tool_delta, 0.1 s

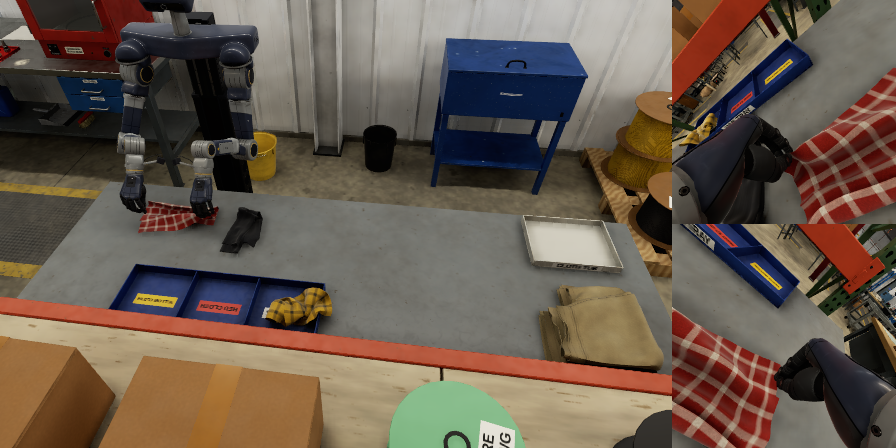R -750 1117 1236, 0 100 -1, -10 -1 -100, 0, tips 14 47 124, 21 53 127, 4 49 125, -12 51 122, -27 53 109. L -520 1119 1213, 0 100 -1, 9 1 100, 0, tips 17 -46 121, 21 -58 126, 4 -54 124, -12 -50 121, -28 -52 109. Base. Camera 1183, -1 70 71, 100 2 0

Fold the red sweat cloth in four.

R500499498500500500500t502506497i499492496m500499499r500500500l500500500 L500502497500500500500t505468480i498525489m500510495r500500500l500500500 B500500500
